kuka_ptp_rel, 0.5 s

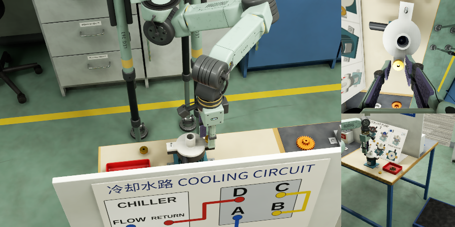R joints -61 113 80 100 66 95 45, 704 53 122, 0 0 -100, -100 -5 0, 33. Torso joints 555. Camera 1504 -140 1115, -67 8 -73, 17 98 -5

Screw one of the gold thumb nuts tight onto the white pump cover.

PTP_REL {A1 0.15, A2 -0.64, A3 -0.50, A4 -0.20, A5 0.35, A6 0.65, A7 -57.19}
